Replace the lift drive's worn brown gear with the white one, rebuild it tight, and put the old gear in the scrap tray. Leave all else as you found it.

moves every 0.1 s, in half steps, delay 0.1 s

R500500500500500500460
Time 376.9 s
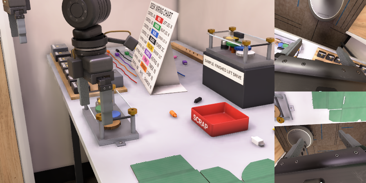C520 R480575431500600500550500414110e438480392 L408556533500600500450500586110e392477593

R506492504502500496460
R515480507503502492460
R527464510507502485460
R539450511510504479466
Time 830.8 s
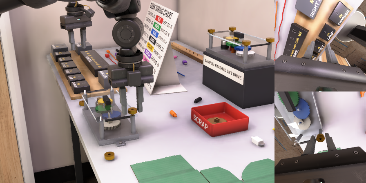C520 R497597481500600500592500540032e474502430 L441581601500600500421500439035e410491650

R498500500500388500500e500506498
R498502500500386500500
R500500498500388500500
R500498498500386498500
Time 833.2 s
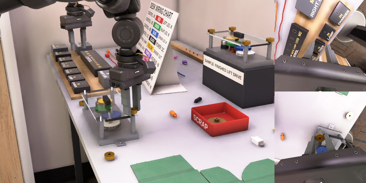C520 R497597481500600500436500423028e474503430 L441581601500600500421500439035e410491650

hold
R498500498500500500496
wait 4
R498500500498522500500
R498500498500548500500
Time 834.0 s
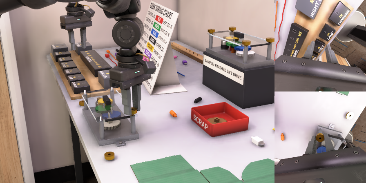C520 R497597481500600501436501423025e474503430 L441581601500600500421500439035e410491650

R498500500500578500500
R498500500500598500500
R498498498500612500500e502506498
R498498498500614500500e500504496
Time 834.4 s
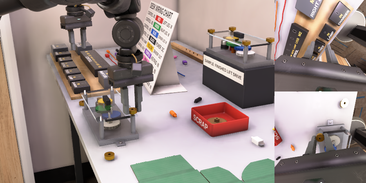C520 R497597481501600500407501463025e474505429 L441581601500600500421500439035e410491650

R498498498500614500500e500506496
R498498498500614500500e500510494
R496498498502612500500e502510494
R496498498502616500500e502510494
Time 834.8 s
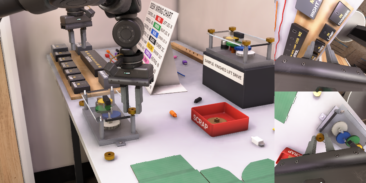C520 R497597481501600500414501550025e475507428 L441581601500600500421500439035e410491650

R496500498500614500500e500496500
R496500500500614502500e498490506
R496500500500614502500e498496502
R496498500500612502500e500504500
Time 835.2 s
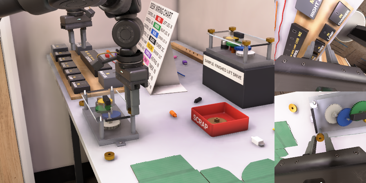C520 R497597481501600500467500595025e474506429 L441581601500600500421500439035e410491650

R494498500500612500500e502508496
R494498500500614500500e502504498
R496498500502614500500e498492502
R496498500502614502500e498492502
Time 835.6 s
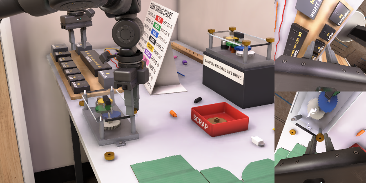C520 R497597481501600499545500589025e475507428 L441581601500600500421500439035e410491650

R496500500502612502500e500502498
R496500502502614500500e502508498
R496500502500614500500e502510498
R496500502502614500500e500494502
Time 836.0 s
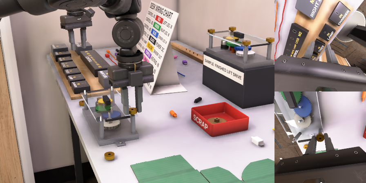C520 R497597481501600500598499520025e475507428 L441581601500600500421500439035e410491650

R496500502502614500500e498490502
R496500502502614502500e500498500
R498500502502614502500e500508498
R498498502502610502500
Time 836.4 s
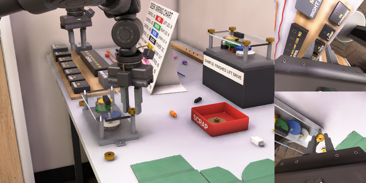C520 R497597481501600500587499451025e475506429 L441581601500600500421500439035e410491650

R498498502502592500500
R498500502500566500500
R498500502500536500500
hold
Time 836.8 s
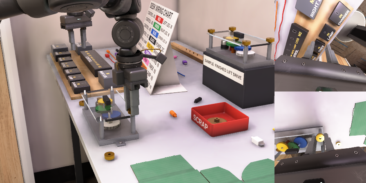C520 R497597481500600500540500408025e475508428 L441581601500600500421500439035e410491650

R498500502500502500500
hold
hold
R498500502500498500514
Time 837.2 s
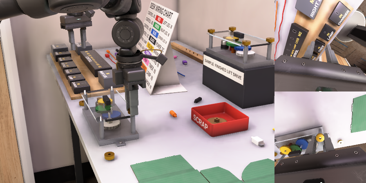C520 R497597481500600500534499406025e475508428 L441581601500600500421500439035e410491650

R498500502500498500507
hold
R500498500500500500496
R500498500500496500500
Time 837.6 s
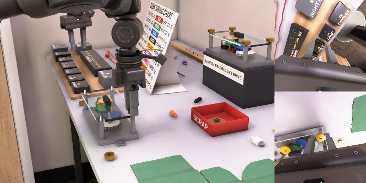C520 R496597481500600500534499406032e475508428 L441581601500600500421500439035e410491650

R500500500500478500500
R500500500500452500497
R500500500500424500500e498490500
R500498500500400500500e498484502
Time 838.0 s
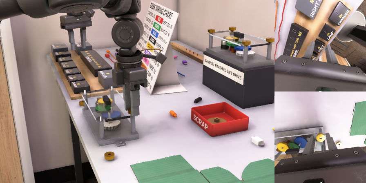C520 R497597481500600500549499413035e475508428 L441581601500600500421500439035e410491650

R500498500500388500500e498486504
R500500500500388500500e498490504
R500502498500388500500e498492504
R500500498498388500500e498490504
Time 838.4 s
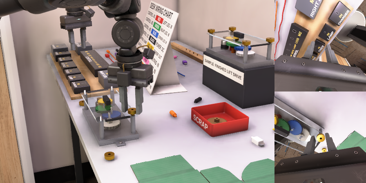C520 R497597481500600500595500469032e474506429 L441581601500600500421500439035e410491650

R498500500498388500500e498490504
R498500500500386500500e498490504
R500498500500388500500e498488502
R502498500500386500500e498488504
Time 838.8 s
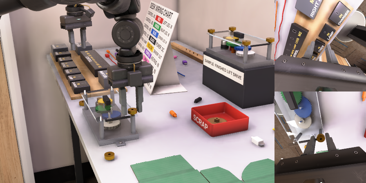C520 R496597481500600500588500547032e474504430 L441581601500600500421500439035e410491650

R500500500500386500500e498490506
R500500500500388500500e498490506
R500500500500388500500e500500500
R500500500500386498500e502510496
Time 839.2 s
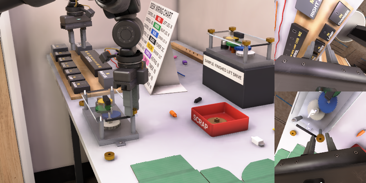C520 R497597481500600500527500596032e474501431 L441581601500600500421500439035e410491650

R500500500500386500500
R500500500500388500500
R500500500500388500500
R500500500500388500500e500502500
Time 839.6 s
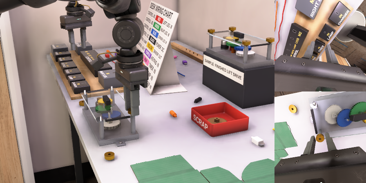C520 R497597481500600500449500586032e474502430 L441581601500600500421500439035e410491650

R500500500500388500500e500504500
R500500500500386500500
R500500500500388500500
R500498500500388500500
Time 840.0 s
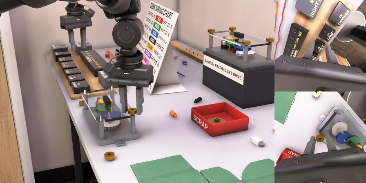C520 R497597481500600500403500523032e474502430 L441581601500600500421500439035e410491650

R498498500500388500500e502506496
R498500500500390500500
R500502498500410500500
R500500498500434500500
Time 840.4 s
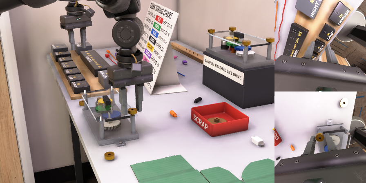C520 R497597481500600500415500447032e474502430 L441581601500600500421500439035e410491650

R500498500500464500500
hold
hold
R500500500500500500496
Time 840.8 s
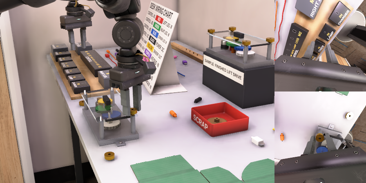C520 R497597481500600500436500423032e474502430 L441581601500600500421500439035e410491650

hold
R500500500500500500496
hold
R498500500500500500496
